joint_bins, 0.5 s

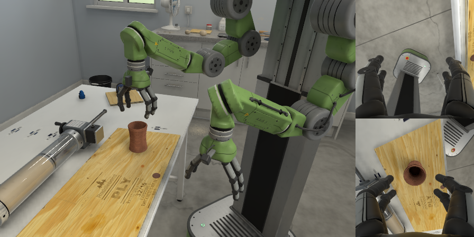R joints 5 -31 85 62 112 157 -13, 440 -228 176, 0 0 -100, -50 87 0, 88, tips 18 -52 147, 18 52 147, -18 52 147, -18 -52 147. L joints -12 -30 50 95 116 153 -117, 373 134 89, 0 0 -100, 42 -91 0, 126, tips 18 74 147, 18 -74 147, -18 -74 147, -18 74 147. Torso joints 691. Camera 780 540 567, -50 -74 -45, -84 54 5

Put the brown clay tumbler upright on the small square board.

129 141 72 143 180 65 178 178 128 128 128 128 128 128 128 128 128 128 128 128 128 125 134 126 124 133 124 255 128 128 128 128 128 128 128 128 128 128 128 128 124
